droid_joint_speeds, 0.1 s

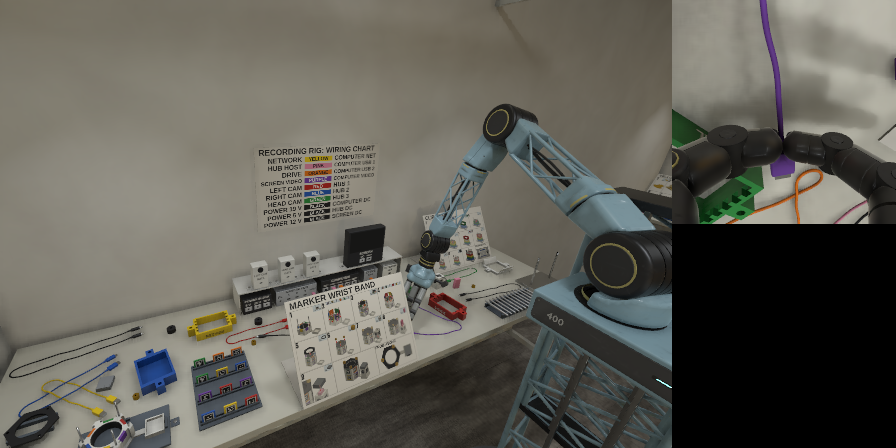R joints 106 59 15 112 6 10 -137, 95 -579 847, 24 -3 -97, 82 54 18, 0, tips 0 -14 157, 30 111 167, 0 9 159, -30 110 168. Torso joints 691. Base. Camera 896 220 1636, -44 -81 -39, -88 46 5

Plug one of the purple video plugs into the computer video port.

[0.02, -0.20, 0.02, 0.10, -0.01, 0.09, 0.04, 1.00, 0.000, 0.000, 0.000, 0.000, 0.000, 0.000, 0.000, 0.000, 0.000, 0.000, 0.000, 0.000, 0.003, 0.000, 0.000, 0.00]
